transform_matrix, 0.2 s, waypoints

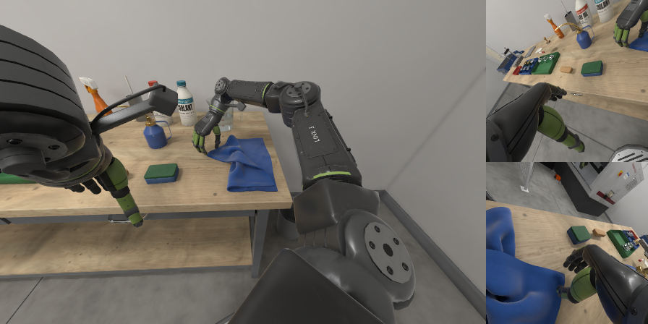R 532 -365 36, 1 1 -100, 6 100 1, 40, tips 15 19 125, 21 74 125, 4 74 125, -12 75 122, -27 77 109. L 357 -55 165, 0 0 -100, -100 0 0, 96, tips 15 12 123, 21 -106 124, 4 -106 125, -13 -107 122, -28 -104 102. Head -47 39. Camera 81 -65 394, 53 -57 -63, -73 -68 0
right matrix: -0.998 0.065 0.006 0.532 0.065 0.998 0.005 -0.365 -0.006 0.006 -1.000 0.036; gripper: 0.040; thumb: 0.015 0.019 0.125; index: 0.021 0.074 0.125; middle: 0.004 0.074 0.125; ring: -0.012 0.075 0.122; little: -0.027 0.077 0.109
left matrix: 0.000 -1.000 -0.001 0.357 -1.000 0.000 0.002 -0.055 -0.002 0.001 -1.000 0.165; gripper: 0.096; thumb: 0.015 0.012 0.123; index: 0.021 -0.106 0.124; middle: 0.004 -0.106 0.125; ring: -0.013 -0.107 0.122; little: -0.028 -0.104 0.102
head: -0.823 0.678

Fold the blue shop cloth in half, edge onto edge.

right matrix: -0.998 0.066 0.007 0.529 0.066 0.998 0.007 -0.361 -0.007 0.007 -1.000 0.017
left matrix: 0.000 -1.000 -0.002 0.357 -1.000 0.000 0.002 -0.055 -0.002 0.002 -1.000 0.165
